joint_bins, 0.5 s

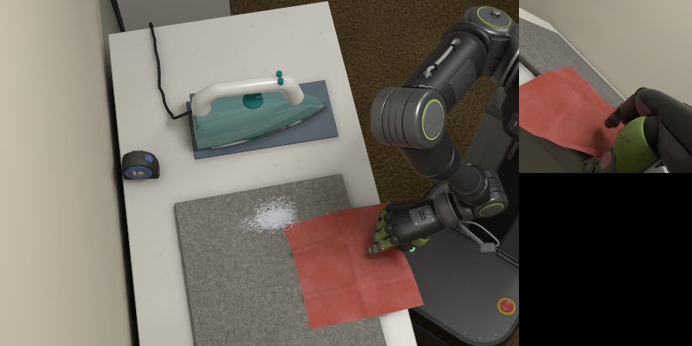R joints 111 6 32 134 55 98 -5, 363 -128 25, 32 -28 -91, 68 -60 42, 32, tips 16 17 114, 17 81 113, 6 50 71, -12 46 63, -26 44 58. Torso joints 821. Camera 935 32 1459, -35 -28 -89, -58 81 -3

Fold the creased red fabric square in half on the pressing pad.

143 145 127 136 126 108 114 99 128 128 128 128 128 128 128 128 128 128 128 128 128 128 128 128
